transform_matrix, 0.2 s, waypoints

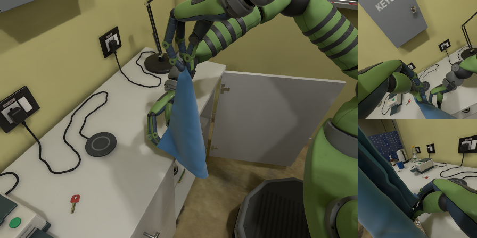R 592 190 876, -52 50 -69, 69 72 0, 16, tips 15 27 147, 23 58 143, 6 59 143. L 564 166 1131, 18 0 -98, -98 -1 -18, 0, tips 11 -30 146, 24 -40 143, 5 -46 145. Camera 412 539 1379, 29 -63 -72, -91 -41 0
right matrix: -0.500 0.692 -0.520 0.592 0.482 0.722 0.497 0.190 0.719 -0.002 -0.695 0.876; gripper: 0.016; thumb: 0.015 0.027 0.147; index: 0.023 0.058 0.143; middle: 0.006 0.059 0.143
left matrix: 0.006 -0.985 0.175 0.564 -1.000 -0.006 0.000 0.166 0.001 -0.175 -0.985 1.131; gripper: 0.000; thumb: 0.011 -0.030 0.146; index: 0.024 -0.040 0.143; middle: 0.005 -0.046 0.145

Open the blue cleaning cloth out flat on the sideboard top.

right matrix: -0.516 0.667 -0.538 0.589 0.464 0.745 0.479 0.191 0.720 -0.003 -0.694 0.877; gripper: 0.002; thumb: 0.015 0.036 0.147; index: 0.022 0.053 0.142; middle: 0.006 0.056 0.143
left matrix: 0.006 -0.985 0.175 0.564 -1.000 -0.006 0.001 0.166 0.000 -0.175 -0.985 1.132; thumb: 0.017 -0.066 0.140; index: 0.017 -0.023 0.132; middle: 0.005 -0.033 0.138
